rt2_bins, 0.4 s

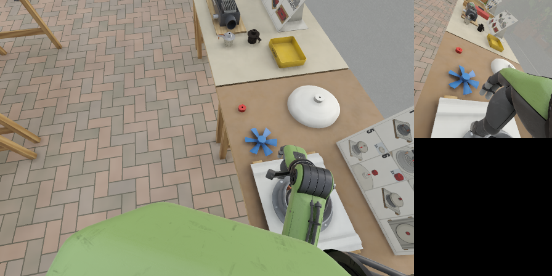R 390 -163 135, 0 0 -100, 100 -3 0, 56, tips 15 11 124, 24 82 126, 6 82 125, -10 41 66. Base. Camera 111 16 767, 44 12 -89, 26 -96 0

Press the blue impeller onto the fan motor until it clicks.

0 154 138 124 128 128 136 111 128 128 128 128 128 128 128 128 128 128 128 128 128 128 128
